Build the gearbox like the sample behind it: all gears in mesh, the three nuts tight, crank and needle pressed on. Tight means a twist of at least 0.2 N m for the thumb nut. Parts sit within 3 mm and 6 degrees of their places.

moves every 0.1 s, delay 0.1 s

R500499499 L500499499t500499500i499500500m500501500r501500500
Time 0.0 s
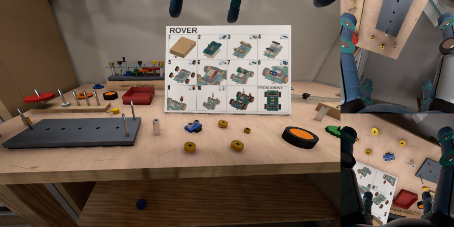C529 R520488294500600500405500532126t500427623i572500623m500572623r428500623e582465274 L430472307500600500595500468126t500573623i573500623m500427623r427500623e370452285 E519529

L499500500500499500500t500491500i491500500m500509500r509500500
L498501501500498500500t500488500i488500500m500512500r512500500e497496495
L496505505500495500500t500489500i489500500m500511500r511500500e495493490
L493511510500491500500t500492500i489500500m500511500r511500500e494494487
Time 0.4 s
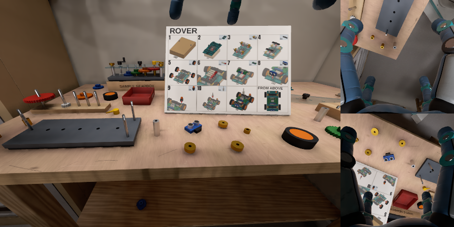C529 R520489294500600500405500532126t500427623i572500623m500572623r428500623e582466274 L429473308500600500595500470112t500563623i563500624m500437624r437500624e370452284 E519529

L491516515500487500500t500494500i489500500m500511500r511500500
L490520519501485500500t500495500i489500500m500511500r511500500
L489522520501483500500t500495500i489500500m500511500r511500500
L488523520500482500500t500494500i489500500m500511500r511500500
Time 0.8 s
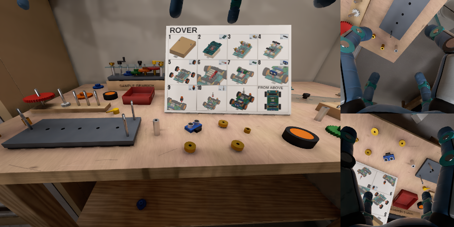C529 R520488294500600500405500532126t500427623i572500623m500572623r428500623e582465274 L425481315500600500599500490091t500555624i550500623m500450623r450500623e368450279 E519529

L488524521500482500500t500492500i489500500m500511500r511500500
L488525521501483500500t500491500i488500500m500512500r512500500
L488524521501483500500t500491500i488500500m500512500r512500500
L486524522500482500500t500491500i487500500m500513500r513500500
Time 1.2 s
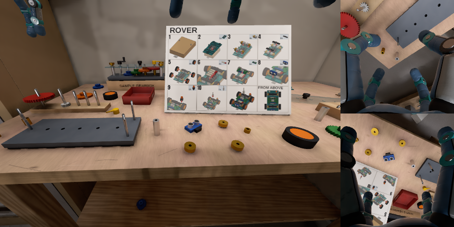C529 R520488294500600500405500532126t500427623i572500623m500572623r428500623e582465274 L420492325500600500599500517069t500545624i537500624m500463624r463500624e366452278 E519529

L487524522500482500500t500488500i487500500m500513500r513500500
L488524521501483500500t500487500i494500500m500506500r506500500
L489525521501483500500t500487499i494500499m500506499r506500499
L489525521500482500500t500497499i496500499m500504499r504500499
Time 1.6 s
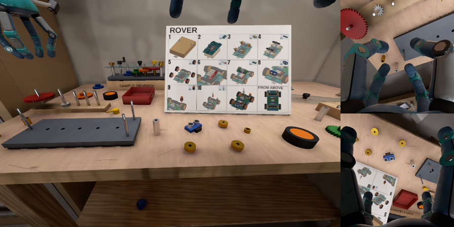C529 R520488294500600500405500532126t500427623i572500623m500572623r428500623e582465274 L414504334500600500591500543042t500531624i525500624m500475624r475500624e367456280 E519529

L488524520500482500500t500491496i483500493m500517493r517500493
L487523519501483500500t500496500i499500500m500501500r501500500
L489521517501485500500t500497501
L491518515500487500500t500499502
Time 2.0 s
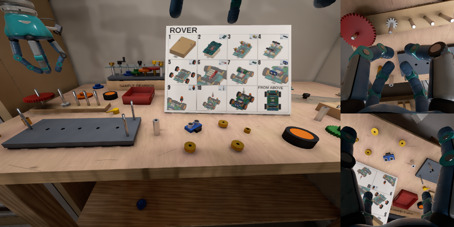C529 R520488294500600500405500532126t500427623i572500623m500572623r428500623e582465274 L409515343500600500576500565026t500523622i517500621m500483621r483500621e367463283 E519529

L494514511500490500500t500493498i490500496m500510496r510500496
L497507506501494501500t500499500i501500500m500499500r499500500
L498502502501497501500
L499499500500499500500i506500502m500494502r494500502
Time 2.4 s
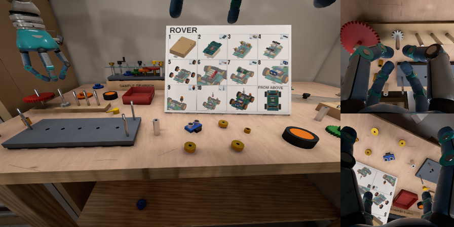C529 R520488294500600500405500532126t500427623i572500623m500572623r428500623e582465274 L407521348500600500567500574024t500520622i517500621m500483621r483500621e369467286 E519529

hold
hold
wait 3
L500496499
hold
